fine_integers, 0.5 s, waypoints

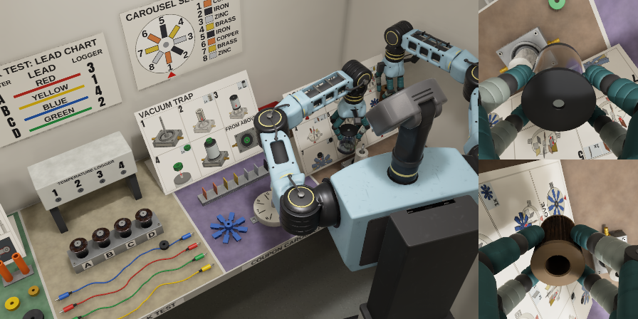R 595 -259 217, 0 1 -100, -100 -3 0, 20, tips 18 -19 130, 19 18 130, -19 19 130, -19 -20 130. L 452 -61 208, -1 0 -100, 22 97 0, 42, tips 19 29 131, 19 -29 131, -19 -29 131, -19 29 131. Base. Camera -628 509 1315, 69 -13 -71, -24 -97 -5
59537,-25938,21697,-22487,21880,60,2050,1839,-1873,13025,1857,1797,13050,-1857,1876,13048,-1857,-1955,13038,45177,-6058,20761,-3513,-31116,-15,4157,1890,2908,13061,1857,-2869,13094,-1857,-2856,13088,-1857,2931,13058,0,0,0

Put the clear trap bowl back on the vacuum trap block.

59531,-26024,21690,-22491,21882,58,551,1827,-1199,12812,2057,704,12654,-1657,677,12649,-1657,-755,12638,46533,-12832,17448,-5231,-30922,0,2674,1859,1952,12892,1857,-1234,12703,-1857,-1225,12696,-1857,1301,12667,-4,-1,0
